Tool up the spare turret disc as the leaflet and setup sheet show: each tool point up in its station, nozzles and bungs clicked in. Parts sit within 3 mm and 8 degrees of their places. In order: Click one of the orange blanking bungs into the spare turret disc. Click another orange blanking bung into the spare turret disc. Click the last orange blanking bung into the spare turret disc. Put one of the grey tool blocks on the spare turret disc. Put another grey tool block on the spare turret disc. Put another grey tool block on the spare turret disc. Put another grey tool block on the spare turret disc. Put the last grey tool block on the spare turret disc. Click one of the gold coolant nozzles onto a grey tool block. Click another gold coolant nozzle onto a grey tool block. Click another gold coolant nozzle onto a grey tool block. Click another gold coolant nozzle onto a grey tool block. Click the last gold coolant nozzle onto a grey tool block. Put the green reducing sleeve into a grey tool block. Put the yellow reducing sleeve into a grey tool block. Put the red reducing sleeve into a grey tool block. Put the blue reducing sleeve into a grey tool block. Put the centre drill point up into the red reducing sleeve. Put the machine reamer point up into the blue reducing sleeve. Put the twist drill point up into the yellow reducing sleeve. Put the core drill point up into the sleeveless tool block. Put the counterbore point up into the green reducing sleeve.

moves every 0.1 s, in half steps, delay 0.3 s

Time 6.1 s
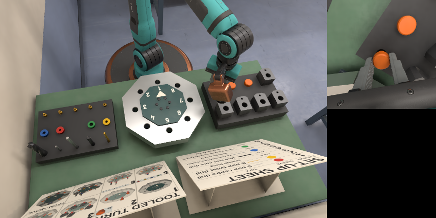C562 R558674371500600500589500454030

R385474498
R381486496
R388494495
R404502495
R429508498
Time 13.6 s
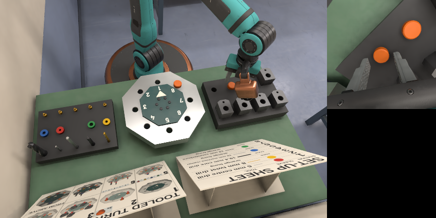C562 R577677375500600500595500470046

R500514503
R500508503
R500502503500500500460
R500498500500500500460
R498496501500500500465
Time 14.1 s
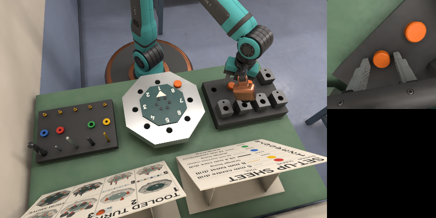C562 R577682375500600500595500470046

R498498501
R498490501
R497476503
R496454501
R493432498499498498500
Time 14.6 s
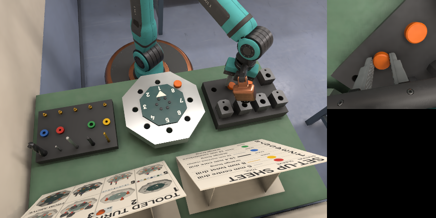C562 R577682375499600500595501470030

R474426480500486500500
R440434451500462500500
R410454426500438500500
R392470415500422500500
R389480410498412501500
